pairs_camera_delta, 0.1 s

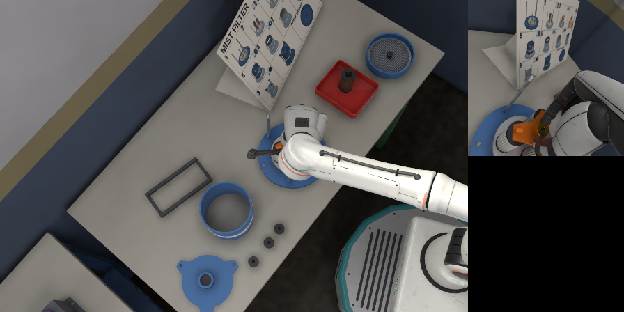R 165 -44 1392, 9 32 94, 12 -94 30, 10, tips 21 44 177, 22 87 178, 10 63 99, -14 58 88, -31 58 79. Camera 2308, -9 -31 -95

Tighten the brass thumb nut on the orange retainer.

position x=-1 y=+0 z=+0 grip=+5 thumb thumb_x=+1 thumb_y=-3 thumb_z=-1 index index_x=+1 index_y=+4 index_z=+0 middle middle_x=+0 middle_y=+0 middle_z=+0 ring ring_x=+0 ring_y=+0 ring_z=+0 little little_x=+1 little_y=+0 little_z=+0
